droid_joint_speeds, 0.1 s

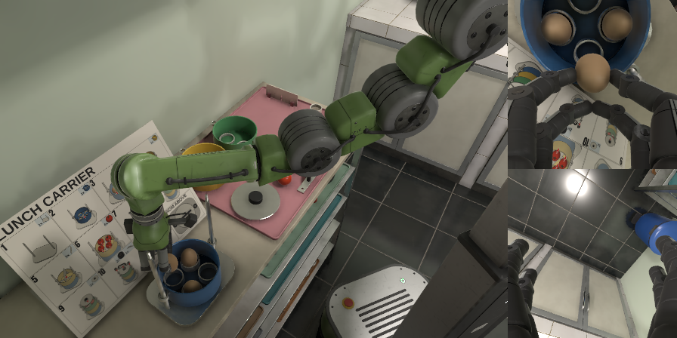R joints 32 -24 76 59 123 144 27, 408 -397 201, 0 0 -100, 42 91 0, 126, tips 18 -74 147, 18 74 147, -18 74 147, -18 -74 147. L joints 81 24 30 39 140 112 47, 151 738 119, -5 4 -100, -96 27 6, 29, tips 18 22 146, 18 -22 146, -18 -6 142, -18 7 141. Torso joints 841. Base. Camera -333 711 859, 64 -26 -72, -37 -93 0

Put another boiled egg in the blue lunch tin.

[0.00, 0.00, 0.00, 0.00, 0.00, 0.00, 0.00, 0.00, 0.000, 0.000, 0.000, 0.000, 0.000, 0.000, 0.000, 0.000, 0.000, 0.000, 0.000, 0.000, 0.01, 0.04, -0.17, 0.00, 0.16, -0.23, 0.12, 0.89, 0.000, 0.000, 0.000, 0.000, -0.015, 0.005, 0.000, -0.013, 0.003, 0.000, 0.014, 0.003, 0.000, 0.000, 0.000, 0.00]
